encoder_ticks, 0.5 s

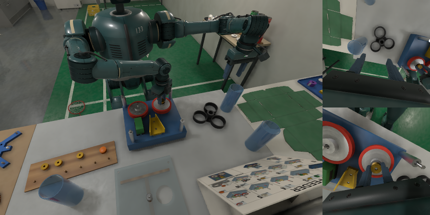R joints 98 -5 -103 98 -84 75 68, 318 107 127, 0 0 -100, -55 83 0, 27. L joints 105 73 -85 98 98 -109 22, 417 412 292, 0 0 -100, -7 -100 0, 60. Torso joints 355. Base. Camera 826 -76 693, -62 22 -76, 32 95 1
3167,1989,871,3161,1097,2900,2817,27,3245,2881,1083,3165,3158,810,2302,60,355,0,0,2048

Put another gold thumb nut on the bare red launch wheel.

3167,1989,870,3161,1097,2899,2830,48,3245,2881,1083,3165,3158,809,2302,60,355,0,0,2048
